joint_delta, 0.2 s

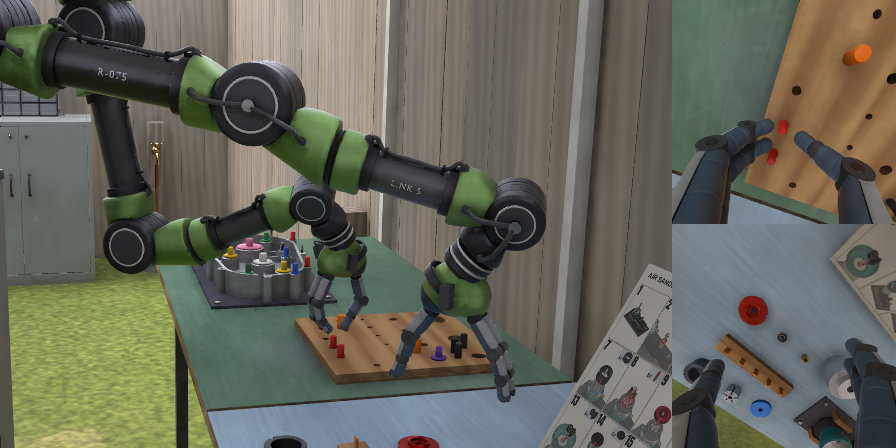R joints 3 73 3 11 -114 18, 707 -237 134, 0 -1 -100, 94 -34 0, 126, tips 0 -75 146, 12 74 147, -12 74 147. L joints -10 5 110 -24 -88 -140, 513 183 64, -8 -4 -100, 82 57 -9, 22, tips 0 20 146, 12 -19 147, -12 -20 147. Torso joints 655. Base. Camera 668 -1392 567, -10 97 -20, 99 11 3

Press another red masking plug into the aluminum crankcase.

R500500501500500500500 L500492484500523511501t500501500i500499500 B500500500
